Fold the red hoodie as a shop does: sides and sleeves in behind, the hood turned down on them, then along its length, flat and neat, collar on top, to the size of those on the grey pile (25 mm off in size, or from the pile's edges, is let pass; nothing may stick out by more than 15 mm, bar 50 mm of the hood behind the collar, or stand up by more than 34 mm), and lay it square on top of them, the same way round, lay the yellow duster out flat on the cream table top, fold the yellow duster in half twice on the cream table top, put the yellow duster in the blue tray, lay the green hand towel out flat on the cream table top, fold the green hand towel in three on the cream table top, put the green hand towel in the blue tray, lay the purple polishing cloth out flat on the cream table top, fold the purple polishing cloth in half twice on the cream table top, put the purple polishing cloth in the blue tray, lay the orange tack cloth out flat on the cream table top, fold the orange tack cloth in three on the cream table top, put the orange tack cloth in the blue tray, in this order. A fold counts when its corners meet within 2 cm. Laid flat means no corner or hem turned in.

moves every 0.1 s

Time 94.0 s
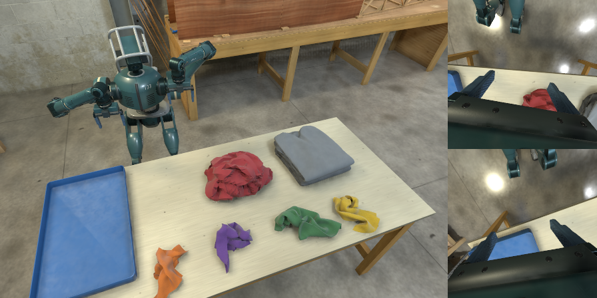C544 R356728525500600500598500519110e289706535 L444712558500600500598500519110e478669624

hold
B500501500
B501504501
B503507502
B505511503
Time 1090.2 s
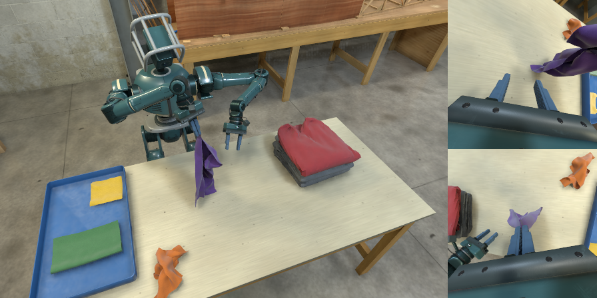C544 R475684460529593476423508437002e391666473 L513740494488579440408469478050e554696593

R496467500496500497500
R498480500
R500493500499500499500
hold
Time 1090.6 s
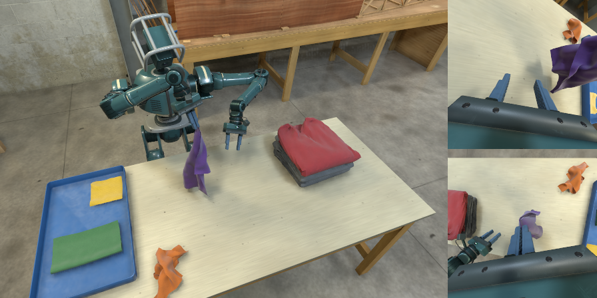C544 R474677460531591473423508437002e390661475 L513740494488579440408469478050e554696593

hold
hold
hold
hold
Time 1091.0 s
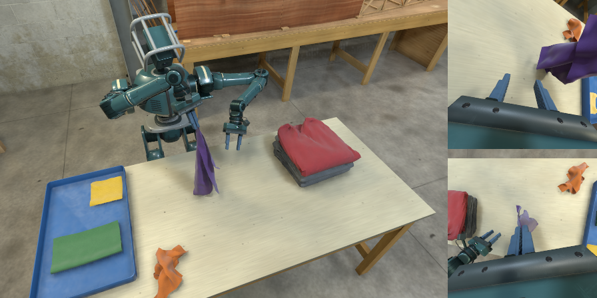C544 R474677460531591473423508437002e390661475 L513740494488579440408469478050e554696593

hold
hold
hold
hold
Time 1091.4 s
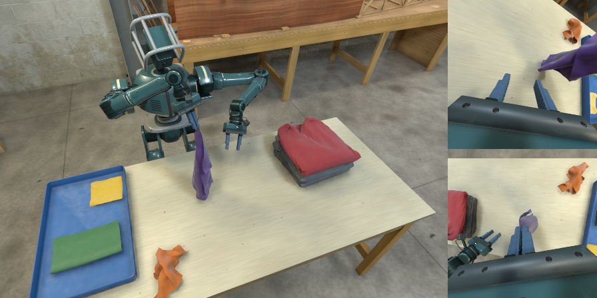C544 R474677460531591473423508437002e390661475 L513740494488579440408469478050e554696593

hold
hold
hold
hold
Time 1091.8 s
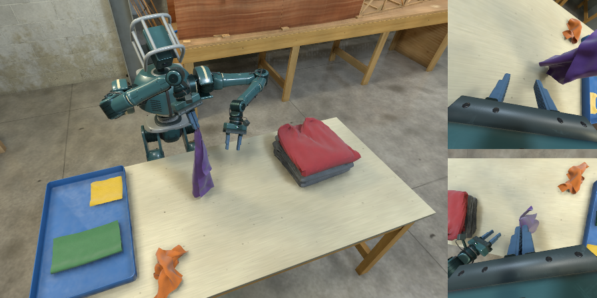C544 R474677460531591473423508437002e390661475 L513740494488579440408469478050e554696593

hold
hold
hold
hold
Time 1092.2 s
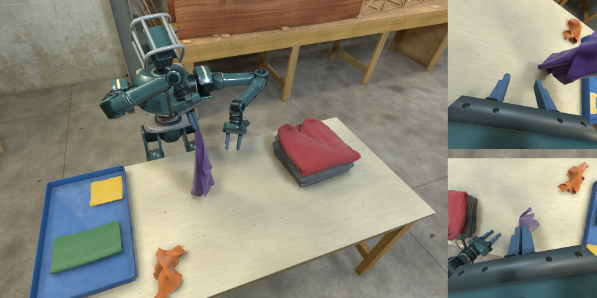C544 R474677460531591473423508437002e390661475 L513740494488579440408469478050e554696593

hold
hold
hold
hold
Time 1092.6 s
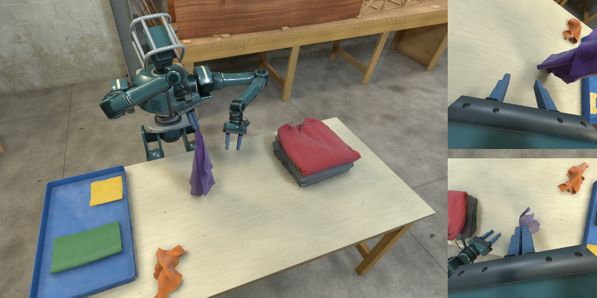C544 R474677460531591473423508437002e390661475 L513740494488579440408469478050e554696593

hold
hold
hold
hold
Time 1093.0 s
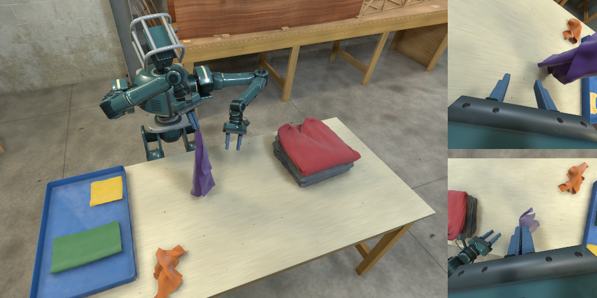C544 R474677460531591473423508437002e390661475 L513740494488579440408469478050e554696593

hold
hold
hold
hold
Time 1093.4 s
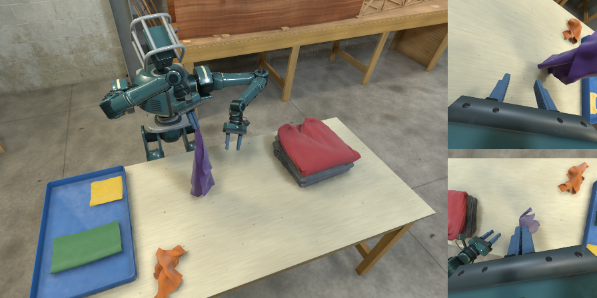C544 R474677460531591473423508437002e390661475 L513740494488579440408469478050e554696593

hold
hold
hold
hold
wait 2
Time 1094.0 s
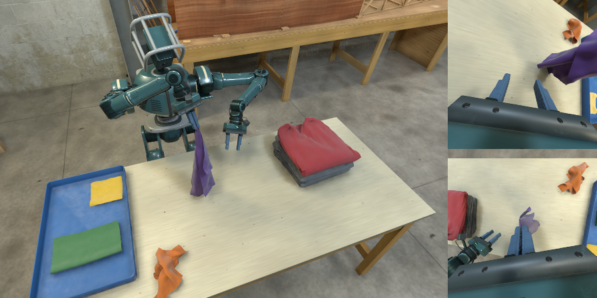C544 R474677460531591473423508437002e390661475 L513740494488579440408469478050e554696593

hold
hold
hold
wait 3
R499500500500499500500
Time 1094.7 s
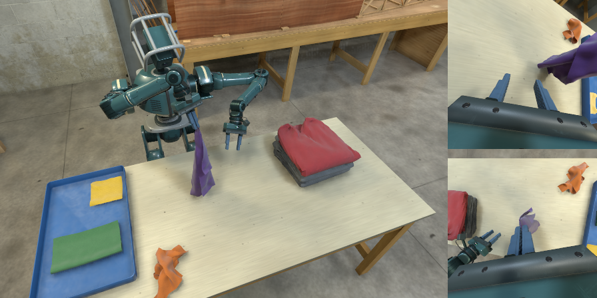C544 R474677460531591473423508437002e390661475 L513740494488579440408469478050e554696593

R497500500498495502500 L498499498498504500500
R494500500496490503500 L497498496496509499500
R493499500496488503500 L497497495496511499500
R493498499496488503500 L496497496496510499500
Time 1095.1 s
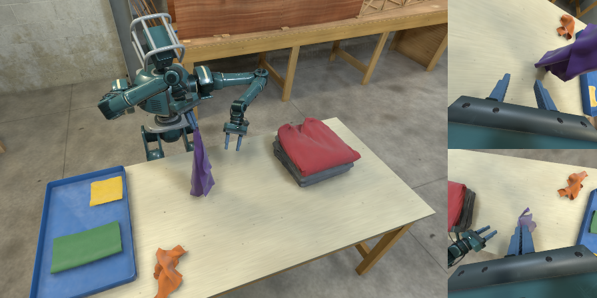C544 R472677460532591473431503427002e388661474 L512739492482577438405470489050e554696594

R493498499495488504500 L496497496496510499500
R493499500495488504500 L497497495496511500500
R493499500496488504500 L497497495495511500500
R493499500496488504500 L496497495495510499500
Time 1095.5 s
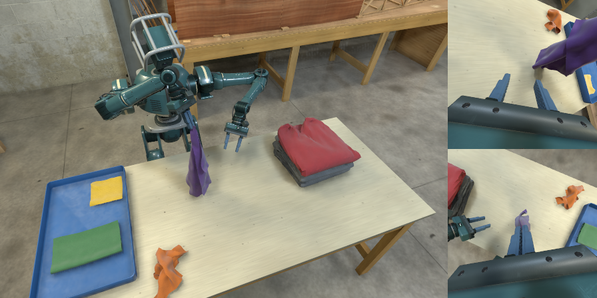C544 R469676460532591473446494416002e385661474 L510738490473573437405470507050e554696594

R493499500495488504500 L496497496496510499500
R493499500495487503500 L496497496496511499500
R493498500496488503500 L497497496496510499500
R493499500496488504500 L496496495496510499500
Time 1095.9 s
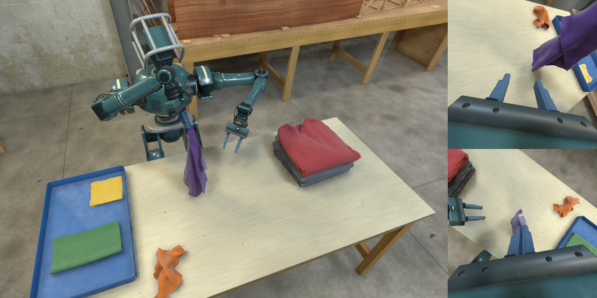C544 R466675460532590472463485408002e382662473 L508737488464569437407473523050e554696593

R493499500496488504500 L496497496496511499500
R493499500496488503500 L496497496496511499500
R493499501495488503500 L496497496496510499500
R494498501495488504500 L497498496496510499500
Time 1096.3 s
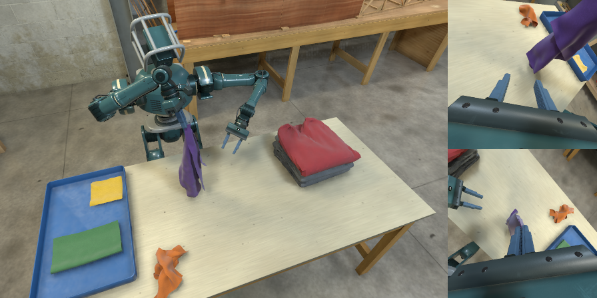C544 R463675460533590472482477404002e379662472 L507735486455566440411477540050e554697591

R494498500496488504500 L497498497496510500500
R493498499496488503500 L497497497496510500500
R492499499496487503500 L497496496495511499500
R493499500495488504500 L495497496495511499490
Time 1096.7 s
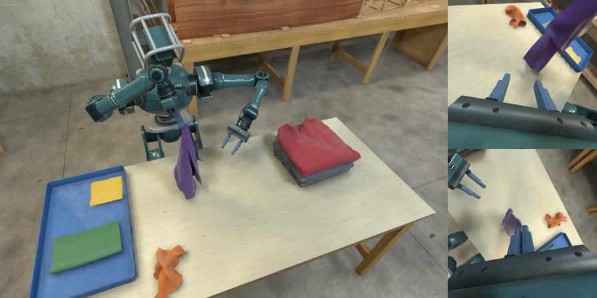C544 R460674460533590472502470405002e376663472 L505734485446562443419481556050e555697588

R494499500495488504500 L494497497495510502500
R494499501495487504500 L494496497495509504500
R494499501495488504500 L493496498495509505500e501500494
R494499500495488505500 L493497498495509505500
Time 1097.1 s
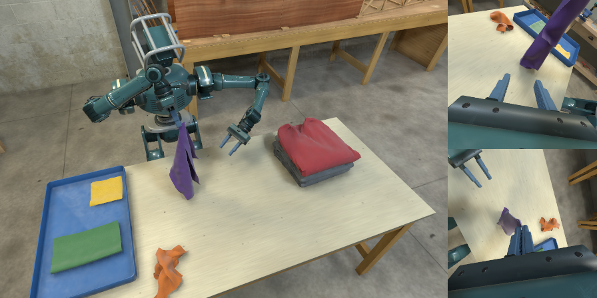C544 R457674460533590471522463410002e374663471 L502733483435556448429482568050e555698585

R494499500495487505500 L493496497494509505500
R494500501495487504500 L492497498495509505500
R494500501495488504500 L493496498495509505500
R494500500495488504500 L494496498494509505500
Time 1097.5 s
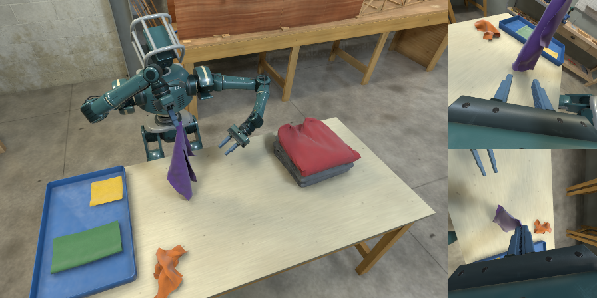C544 R454674461533590470541458419002e372663471 L499731482425546453441483579040e555700582

R494499500495487504500e492498501 L494497498494509505500
R493499500495487504500e490494503 L494497498495510505500
R494499500495488504500 L493496498495510505500
R494499500495488504500 L494496498494509505500
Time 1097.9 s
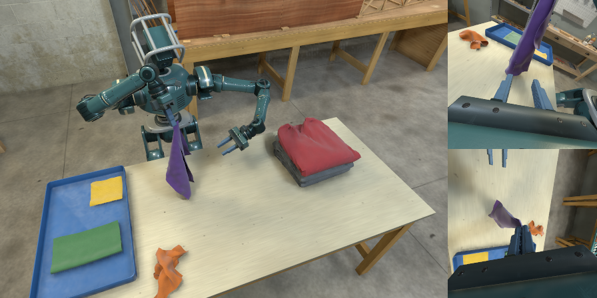C544 R452673460533589469556455431002e368662472 L497730481416537461453486587040e555703576

R495499500495487505500 L494497499495509505500
R495499500495487505500 L493496499495509505500
R494500501495488504500 L493496499494509505500
R493500501495488504500 L493497499495509505500
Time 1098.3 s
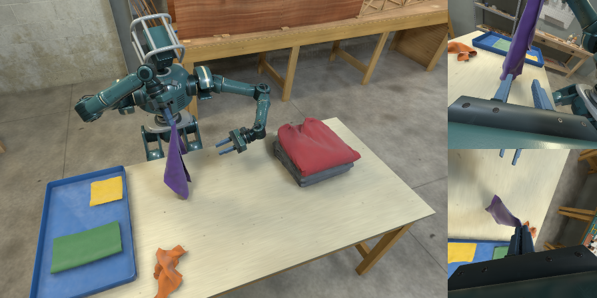C544 R449673461533589469573455449002e366663471 L494728481408526471468492594040e554706571

R494499500495487504500 L493497498495509505500
R494499500495487504500 L494497498495509505500
R494500500495488504500 L494497499495509506500e496505483
R494500501496489504500 L494497499495509505500
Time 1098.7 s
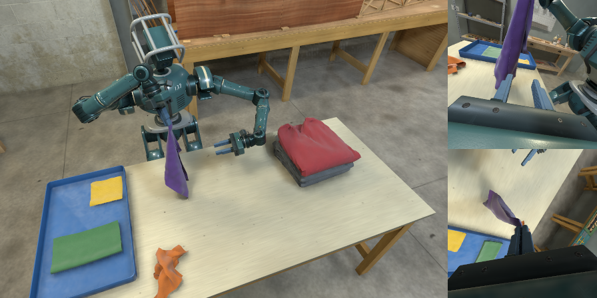C544 R446673461534588468583456466002e363664471 L491726480403518481481496598040e552709564

R496499501497493503500
L499499500499501501500
hold
hold
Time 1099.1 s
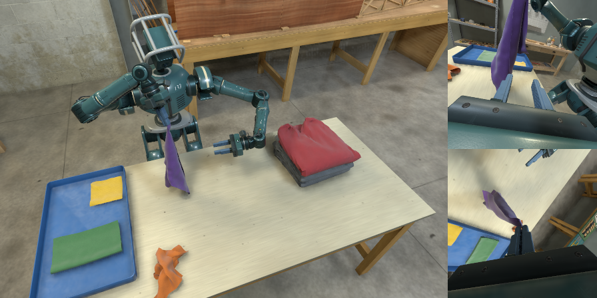C544 R445673461534589468587458474002e363664471 L490726480402514487487500599040e552710561

hold
hold
hold
hold
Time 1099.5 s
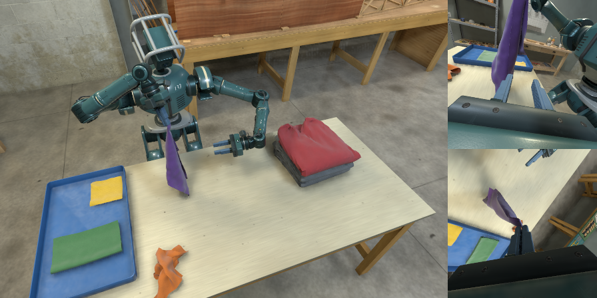C544 R445673461534588468587457474002e363664471 L490726480402514487487500599040e552710561

hold
R500500500500499500500
hold
hold
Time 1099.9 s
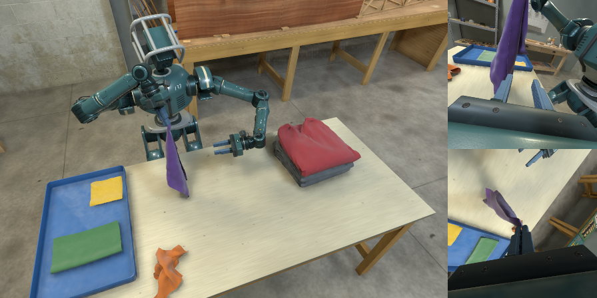C544 R445673461534589468587458475002e363664471 L490726480402514487487500599040e552710561

hold
hold
hold
hold
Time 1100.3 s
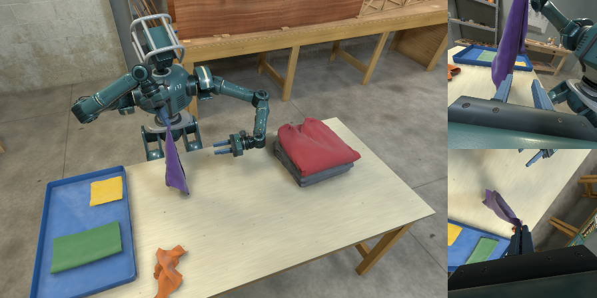C544 R445673461534589468587457475002e363664471 L490726480402514487487500599040e552710561

hold
hold
hold
hold
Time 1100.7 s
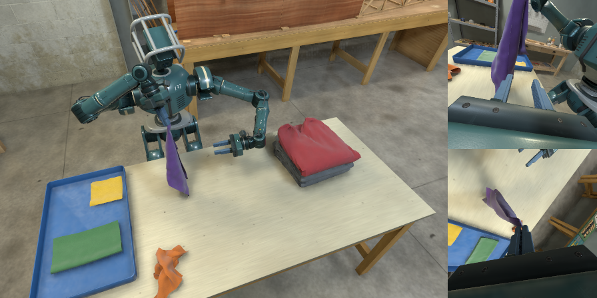C544 R445673461534589468587457475002e363664471 L490726480402514487487500599040e552710561

hold
hold
hold
hold
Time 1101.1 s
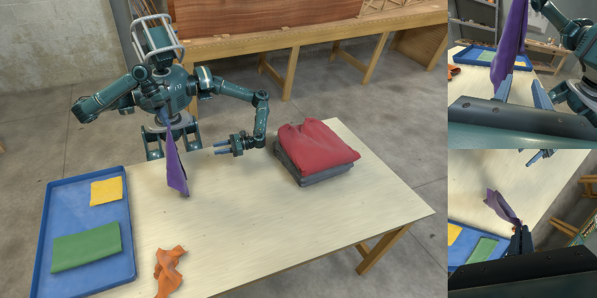C544 R445673461534589468587457475002e363664471 L490726480402514487487500599040e552710561

hold
hold
hold
hold
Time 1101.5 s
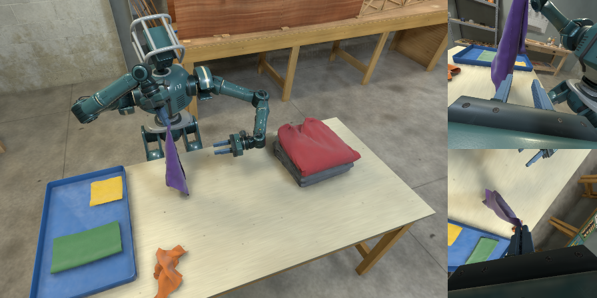C544 R445673461534589468587457475002e363664471 L490726480402514487487500599040e552710561

hold
hold
hold
hold
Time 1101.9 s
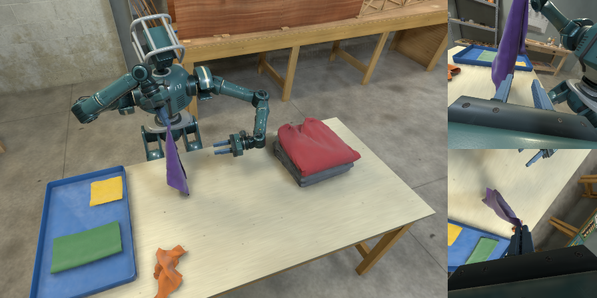C544 R445673461534589468587457475002e363664471 L490726480402514487487500599040e552710561

hold
hold
hold
hold
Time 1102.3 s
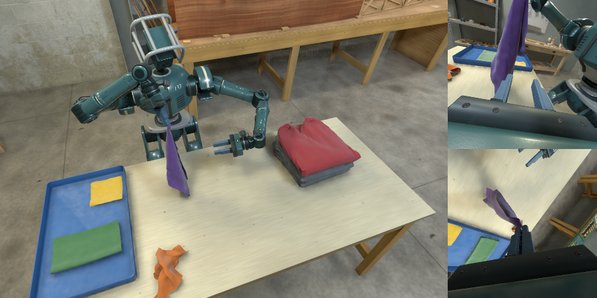C544 R445673461534589468587457475002e363664471 L490726480402514487487500599040e552710561

hold
hold
hold
hold
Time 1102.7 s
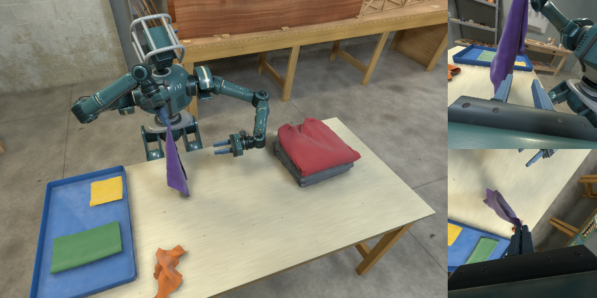C544 R445673461534589468587457475002e363664471 L490726480402514487487500599040e552710561

hold
hold
hold
hold
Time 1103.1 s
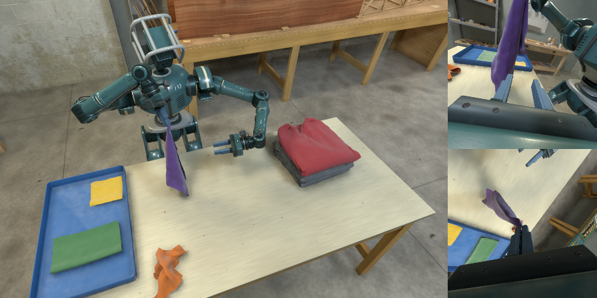C544 R445673461534589468587457475002e363664471 L490726480402514487487500599040e552710561

hold
hold
hold
L489499500502496501496
L479498501505491502500
